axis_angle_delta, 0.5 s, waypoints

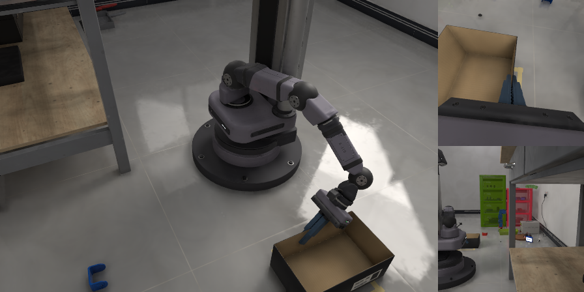R 88 527 73, 64 0 -76, -1 -100 0, 2. Camera 635 1026 1073, -33 -68 -66, -90 44 0

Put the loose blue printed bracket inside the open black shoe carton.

position: 0.1 0.0 0.2; rotation: 0.95 0.31 -0.09 0.1; gripper: 4.0
